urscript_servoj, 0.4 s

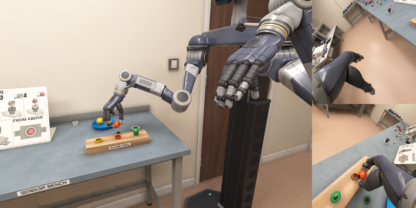R joints -29 51 61 85 -12 -92 -42, 576 -184 109, -8 19 -98, 97 25 -3, 30, tips 15 24 124, 24 69 125, 7 69 125, -10 43 56, -22 42 51. L joints 69 72 -34 116 71 -115 24, 396 337 333, 0 0 -100, -100 0 0, 96, tips 15 12 123, 21 -106 124, 4 -106 125, -13 -107 122, -28 -104 102. Torso joints 630. Base. Camera 737 610 439, -41 -86 -29, -90 43 -2
servoj([-0.5074, 0.8913, 1.0677, 1.4820, -0.2031, -1.6102, -0.7357]) # right
rq_move(175) # right
set_thumb([0.015, 0.024, 0.124]) # right
set_index([0.024, 0.069, 0.125]) # right
set_middle([0.007, 0.069, 0.125]) # right
set_ring([-0.010, 0.043, 0.056]) # right
set_little([-0.022, 0.042, 0.051]) # right
servoj([1.2043, 1.2537, -0.5992, 2.0311, 1.2403, -2.0142, 0.4108]) # left
rq_move(0) # left
set_thumb([0.015, 0.012, 0.123]) # left
set_index([0.021, -0.106, 0.124]) # left
set_middle([0.004, -0.106, 0.125]) # left
set_ring([-0.013, -0.107, 0.122]) # left
set_little([-0.028, -0.104, 0.102]) # left
set_torso([0.630])
set_base([0.000, 0.000, 0.0000])

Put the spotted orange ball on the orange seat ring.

servoj([-0.5380, 0.8636, 1.1005, 1.4372, -0.1924, -1.5506, -0.6644]) # right
rq_move(215) # right
set_thumb([0.016, 0.033, 0.123]) # right
set_index([0.024, 0.064, 0.124]) # right
set_middle([0.007, 0.064, 0.124]) # right
set_ring([-0.010, 0.044, 0.055]) # right
set_little([-0.022, 0.042, 0.050]) # right
set_base([0.000, 0.000, -0.0002])
